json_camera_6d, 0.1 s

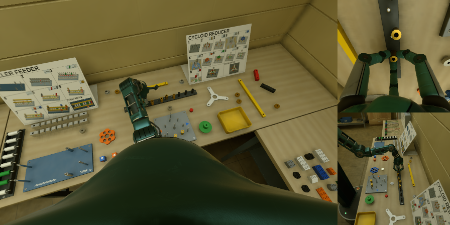R -156 -63 893, 0 48 88, -32 83 -45, 18, tips 0 -18 152, 14 8 153, -15 9 152. Base. Camera 792, 0 -48 -88
{"arm": {"position": [-0.156, -0.063, 0.893], "rotation": [0.947, 0.281, -0.154, -0.321, 0.832, -0.453], "gripper": 0.018, "thumb": [0.000, -0.018, 0.152], "index": [0.014, 0.008, 0.153], "middle": [-0.015, 0.009, 0.152]}, "base": [0.000, 0.000, 0.000]}

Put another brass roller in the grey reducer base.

{"arm": {"position": [-0.156, -0.063, 0.893], "rotation": [0.947, 0.283, -0.153, -0.322, 0.832, -0.451], "gripper": 0.000, "thumb": [0.000, -0.014, 0.152], "index": [0.010, 0.006, 0.153], "middle": [-0.011, 0.007, 0.152]}, "base": [0.000, 0.000, 0.000]}
